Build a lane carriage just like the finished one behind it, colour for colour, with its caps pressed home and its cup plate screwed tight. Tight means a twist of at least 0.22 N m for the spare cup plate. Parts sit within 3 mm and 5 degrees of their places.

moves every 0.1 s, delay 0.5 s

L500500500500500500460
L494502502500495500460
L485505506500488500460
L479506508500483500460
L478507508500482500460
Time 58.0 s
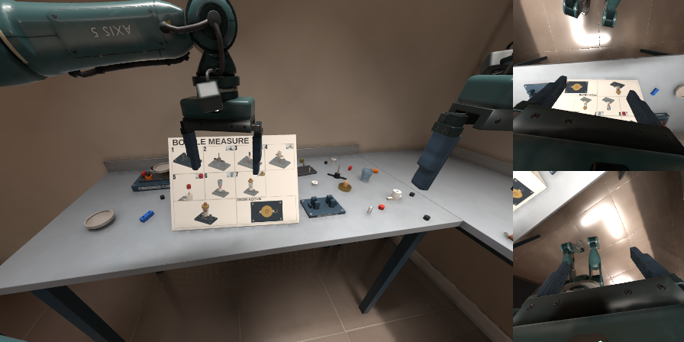C530 R569536296500600500599500485110e609490233 L484543326500600501401500515110e415501300 E508530

L477507508500482500460
L476507508500481500464
L477507507500481500500e485503491
L477508507500481500500e486502491
L476508506500481500500
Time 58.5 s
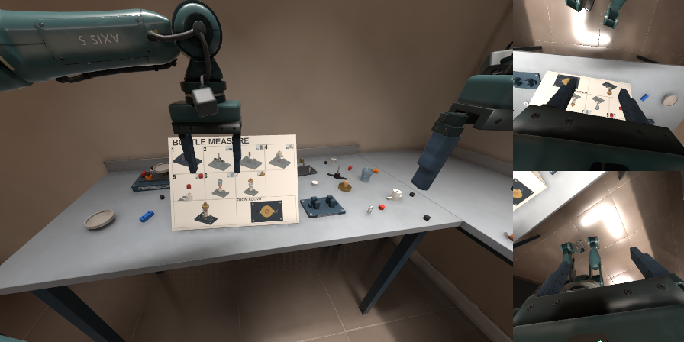C530 R569536296500600500599500485110e609490233 L477546328500600501400500496072e410502298 E508530

L476508506500482501500
L477508506500482501500
L477508506500481500500
L476508506500481500500
L476508506500481500500
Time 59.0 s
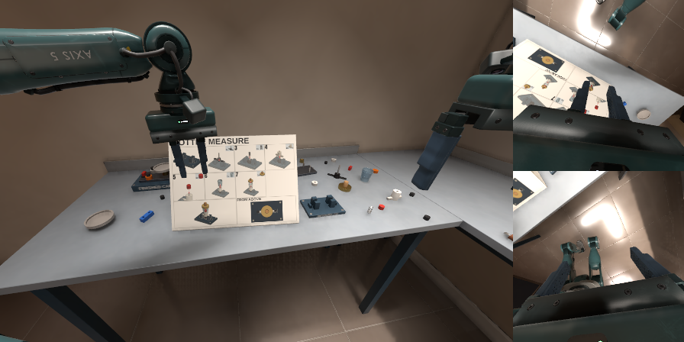C530 R569536296500600500599500485110e609490233 L464550332501600501408501460032e401505294 E508530

L477508506500482500500
L477509506500482500500e490505491
L477509506500481501500
L477508506500481501500
L477509506500482500500
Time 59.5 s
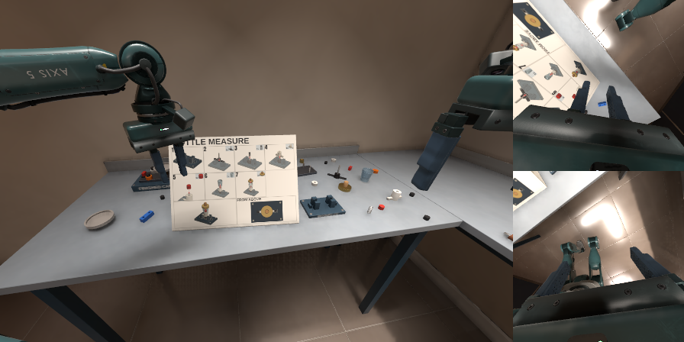C530 R569536296500600500599500485110e609490233 L451555336500600501428501430032e393510290 E508530

L477510506500481500500
L478510506500481500500
L478510507500482500500
L478510507500482500500
L478511507500481501500
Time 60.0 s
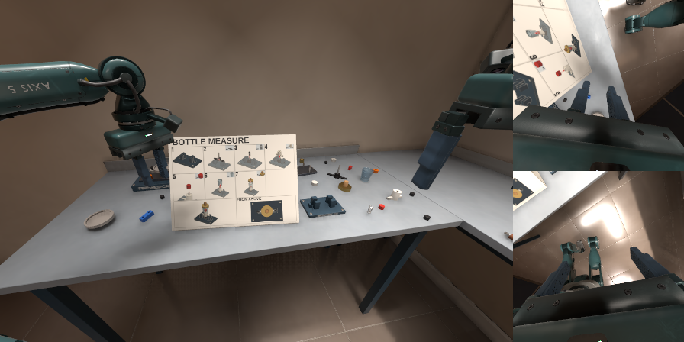C530 R569536296500600500599500485110e609490233 L438559339500600500458500409032e387513286 E508530

L478511508500481501500
L479511508500482500500
L479512509500481500500
L480513509500481500500
L481513510500482500500e496511501
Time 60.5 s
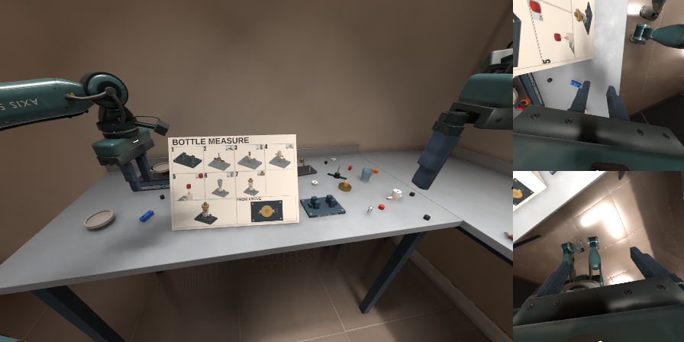C530 R569536296500600500599500485110e609490233 L425565343500600500493500400032e382518283 E508530

L482514510500482501500e497513503
L483515511500481501500
L484516512501481500500
L486517512501482500500
L488519512500482500500
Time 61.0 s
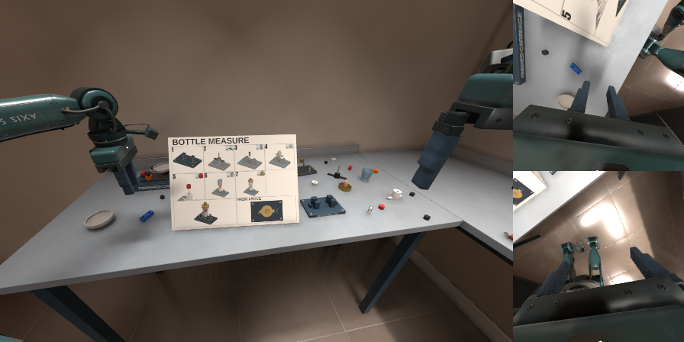C530 R569536296500600500599500485110e609490233 L414572348501600500529500404032e380522282 E508530

L491519513500481501500e504508510
L494520513500481501500e504509510
L495522513501482500500
L497522512501482500500
L499522510500482500500
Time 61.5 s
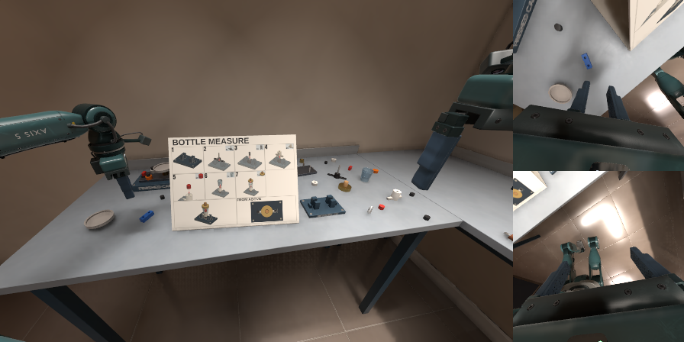C530 R569536296500600500599500485110e609490233 L405581355501600500561500421032e379527284 E508530

L500523509500482500500
L499520506500486500500
L499514502500492500500
L500508500
L500505500
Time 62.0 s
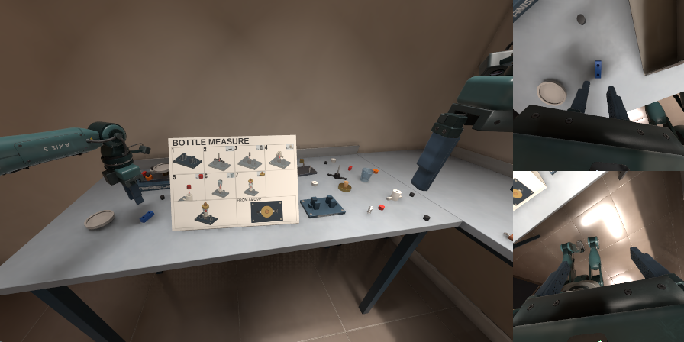C530 R569537296500600500599500485110e609490233 L402593362500600500585500448032e382532289 E508530

hold
hold
hold
hold
hold
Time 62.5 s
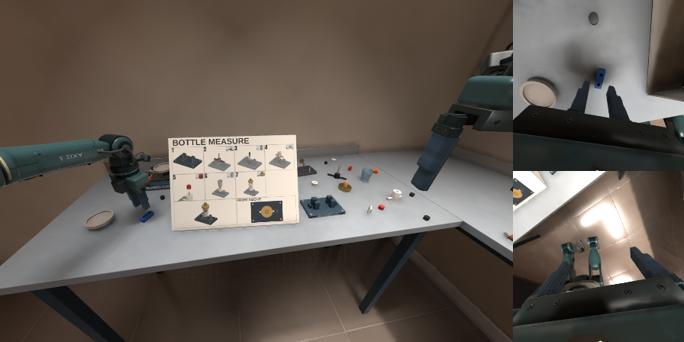C530 R569537296500600500599500485110e609490233 L402601364500600500593500464032e384534293 E508530

L501509500
L502518499500499500500
L502521498
L501518499
L500516499
L500512500
L500507500
hold
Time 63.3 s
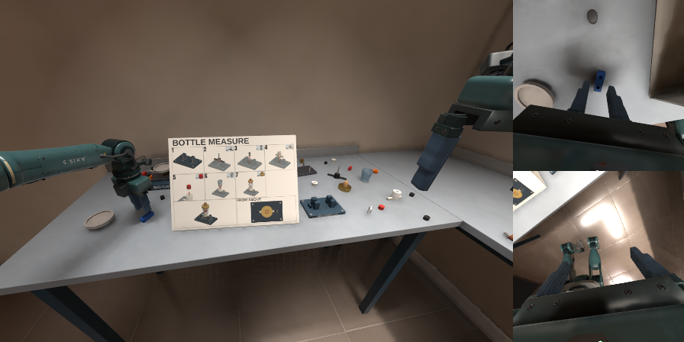C530 R569537296500600500599500485110e609490233 L402605364500600500593500464032e384536293 E508530

hold
L500500500500500500476
hold
hold
hold
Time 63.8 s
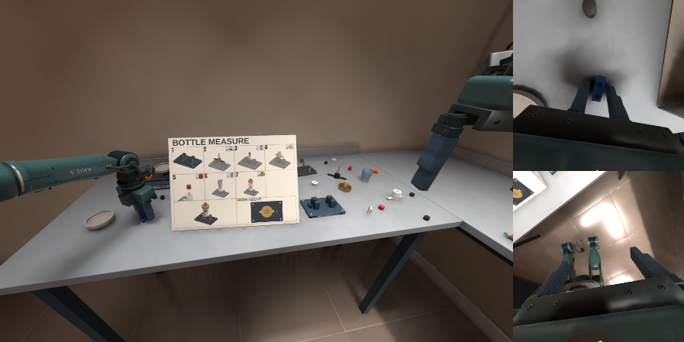C530 R569537296500600500599500485110e609490233 L403613363500600500594500465032e384538294 E508530

hold
hold
hold
hold
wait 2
R500498500 L500498500
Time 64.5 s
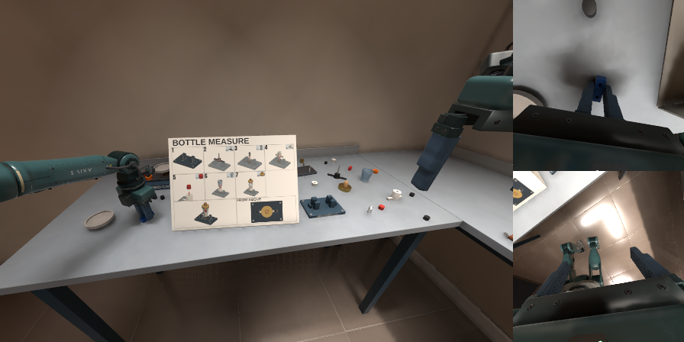C530 R569537296500600500599500485110e609490233 L403613363500600500594500465015e384538294 E508530

R500494500e500494500 L500493500e500494499
R500487500e500487500 L500487500e500486500
R500481500e500481500 L500481500e500481500
R500476500e499479500 L500476500e499479499
R500475500e499479500 L500475500e499478499
R500478500e499479500 L500477500e500479499
R500480500e500480500 L500480500e500480500
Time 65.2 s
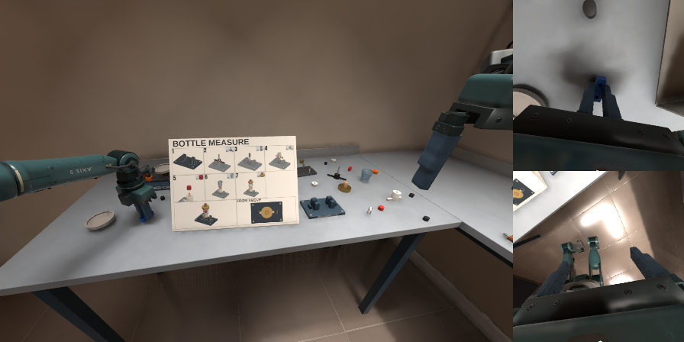C530 R569536296500600500599500485110e609491233 L403612363500600500594500465015e384539294 E508530

R500481500e500480500 L500481500e500480500
R500480500e500480500 L500480500e500480500
R500480500e500480500 L500480500e500480500
R500480500e500480500 L500480500e500480500
R500481500e500480500 L500481500e500480500
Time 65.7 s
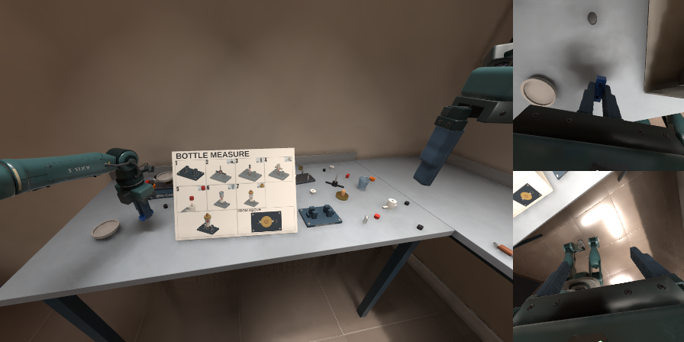C530 R569535296500600500599500485110e608491233 L403611363500600500594500465015e384539294 E508530

R500480500e500480500 L500480500e500480500
R500481500e501481500 L500481500e500480500
R500485500e502482500 L500485500e500482501
R500492500e502487500 L500492500e500487501
L500497501
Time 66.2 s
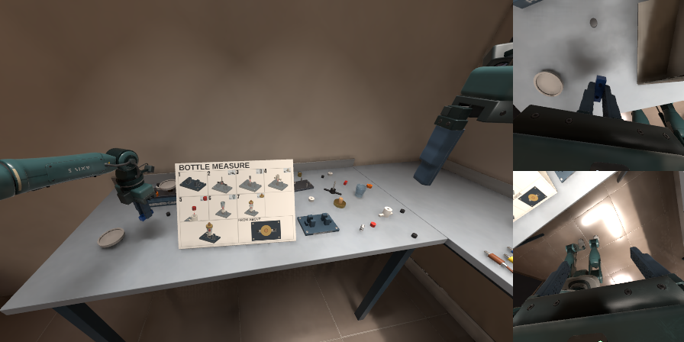C530 R569534296500600500599500485110e608491233 L403611363500600500594500465015e384539294 E508530

R500500500
hold
hold
hold
L500487500500495500500
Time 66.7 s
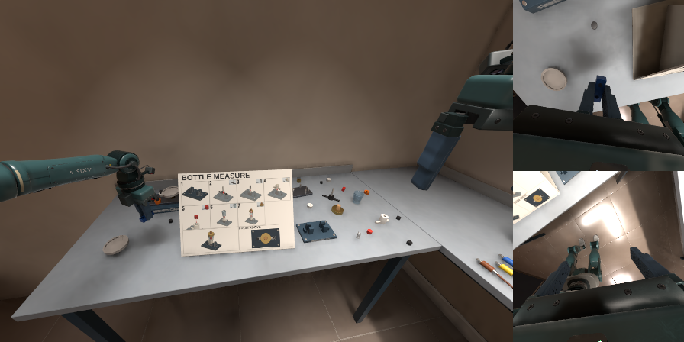C530 R569537296500600500599500485110e609491234 L403613363500600500594500465015e384538294 E508530

L501474500500490500500
L502463499500486501500
L503456498500484501500
L505454497500483500500
L507455496500482500500
L509455494500482500500
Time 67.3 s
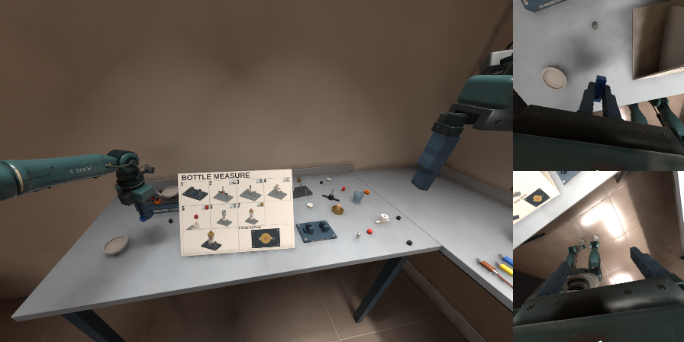C530 R569536296500600500599500485110e609490233 L403611363500600500595500468015e384537293 E508530

L512456491500483500500e502482496
L516459488499483500500
L519463487499483500500
L518473487500486501500
L516482489500490500500
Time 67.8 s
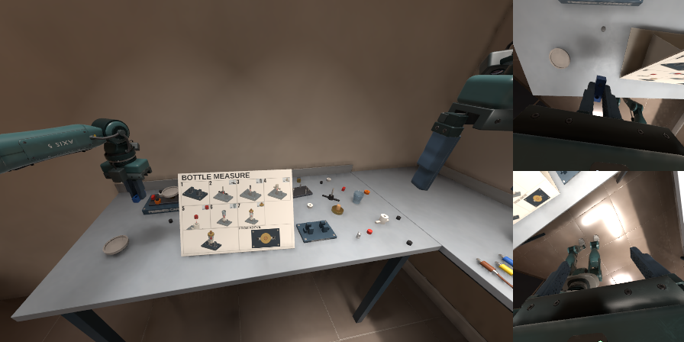C530 R569536296500600500599500485110e609490234 L405587362500600501600500498015e383530290 E508530

L509491494
L502498498499499500500
hold
hold
hold
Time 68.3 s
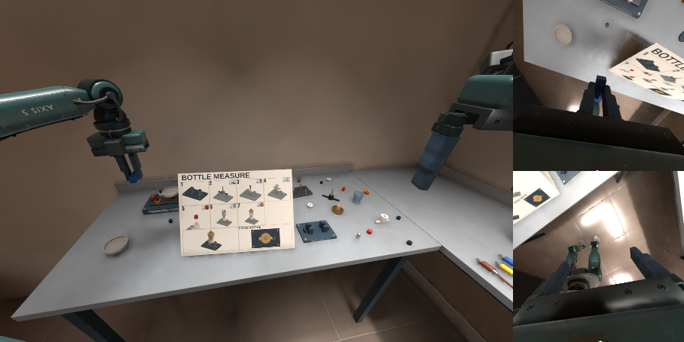C530 R569536296500600500599500485110e609490234 L413566355499600501596501529015e384523288 E508530

B504499494
B512498484
B521497472
B528496461
B535494451
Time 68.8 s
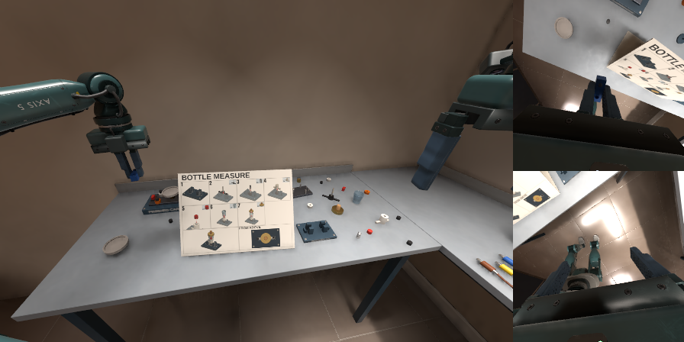C530 R569536296500600500599500485110e609490233 L416564354499600500594501533015e384522288 E508530

B541492443
B546491436
B549490431
L501500501 B552489427
B554489425
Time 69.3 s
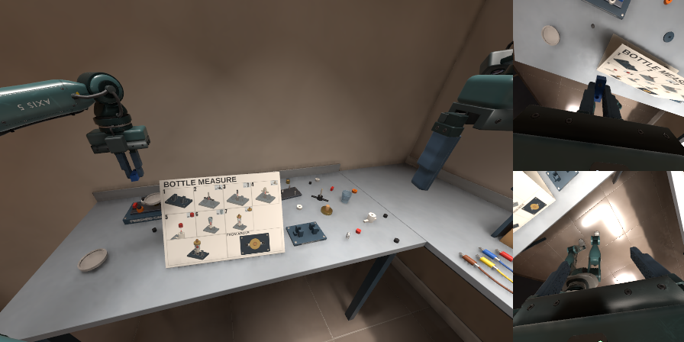C530 R569536296500600500599500485110e609490234 L416564354500600500594500533015e384522288 E508530

B553489425
B552489426
L500499499501500500500 B550490429
B546491435
B541492442
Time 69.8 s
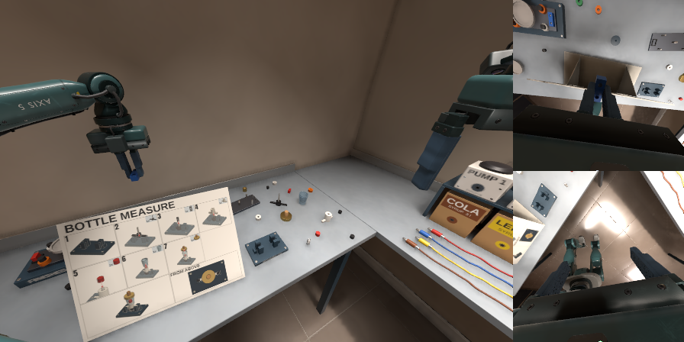C530 R569536296500600500599500485110e609490233 L416564354500600500594501533015e384522288 E508530

B536494450
B529495459
B522496470
B514498481
B506500492
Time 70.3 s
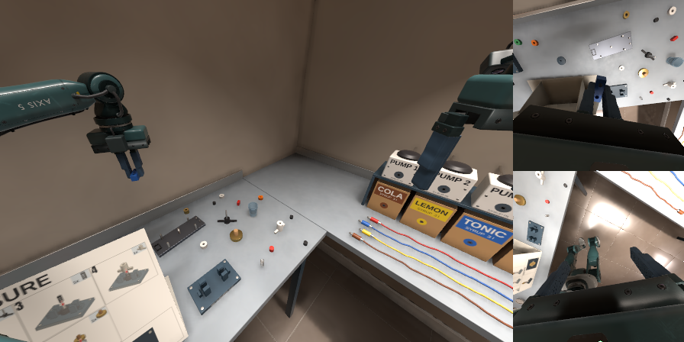C530 R569536296499600500599501485110e609490233 L416564354499600500594501533015e384522287 E508530

hold
hold
hold
hold
hold
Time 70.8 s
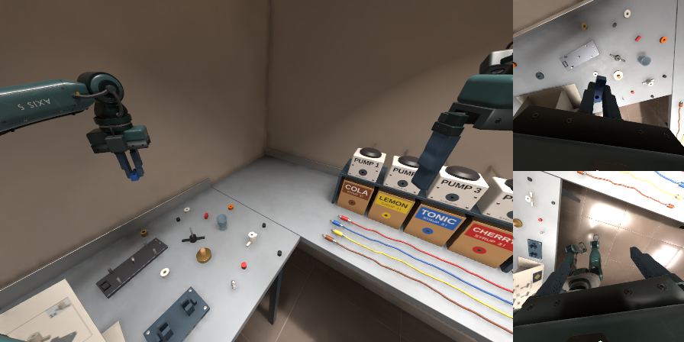C530 R569536296499600500599501485110e608490233 L416564354499600500594501533015e383522287 E508530

hold
hold
L498512501500496500500
L495527502500492500500
L491539503500489500500
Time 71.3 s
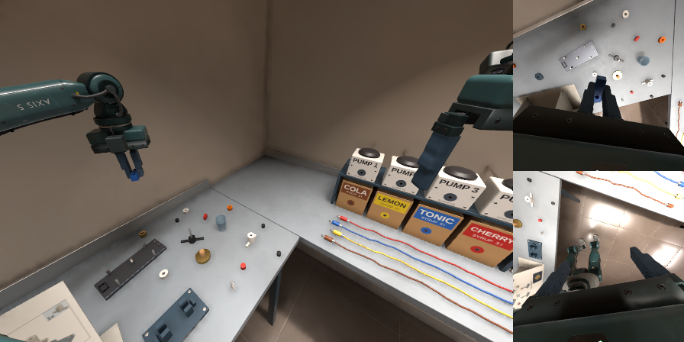C530 R569536296500600500599500485110e609490233 L416564354499600500594500533015e384522287 E508530

L489546503500487500500
L489549503500486500500
L490549503500486500500
L490549504501486500500
L490549504501486500500
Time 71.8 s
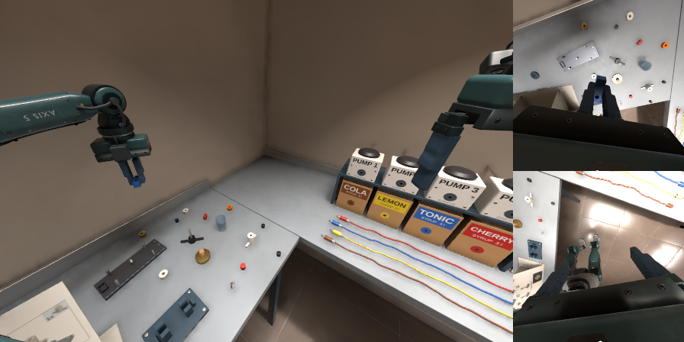C530 R569536296500600500599500485110e609490233 L414572354499600500591500541015e383524287 E508530

L490549503500486500500
L490549503500486500500
L490549503501486500500
L492547503501486500500
L494539502500488500500
